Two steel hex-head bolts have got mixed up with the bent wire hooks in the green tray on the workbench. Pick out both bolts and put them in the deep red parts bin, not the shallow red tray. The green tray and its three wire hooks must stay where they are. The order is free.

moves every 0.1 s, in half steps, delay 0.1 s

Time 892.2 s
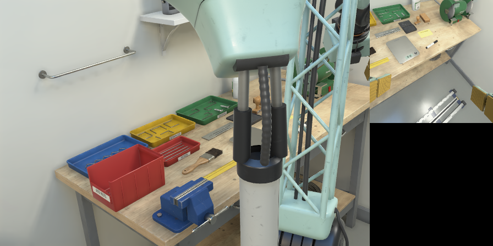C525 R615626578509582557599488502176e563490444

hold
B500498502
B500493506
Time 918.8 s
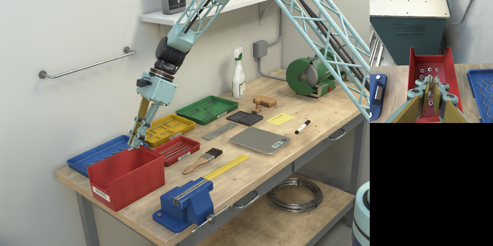C525 R445674591456585470443500582008e556525566

R446520464502508499500
R437530459502510499500
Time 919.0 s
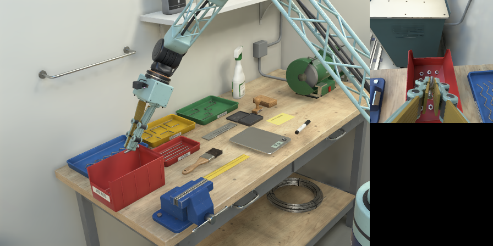C525 R441675588456585470445501584008e554526565

R431552456501510502500
R436574458500508503500
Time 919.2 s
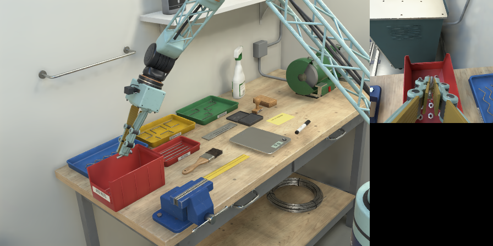C525 R432680582456586472449501586008e546530561

R449588467
R464592478
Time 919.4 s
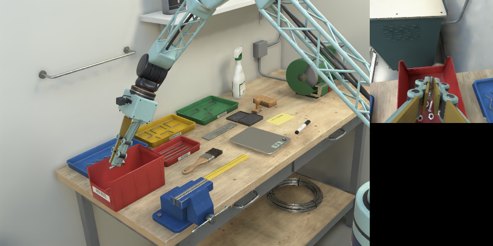C525 R426689578456586473450502586008e539536561

R476588487500502506500
R483578489501502504500
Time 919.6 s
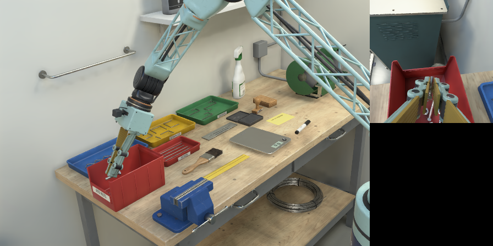C525 R424697577455585473450501586008e536538562

R488562492
R489550493
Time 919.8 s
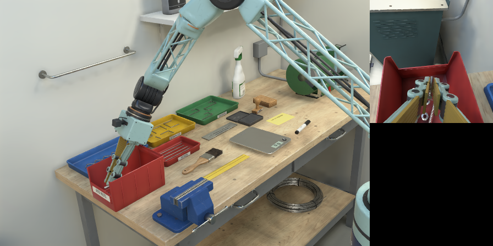C525 R422705576454585473450501587008e530545563

R493536498
R496524498501500502516
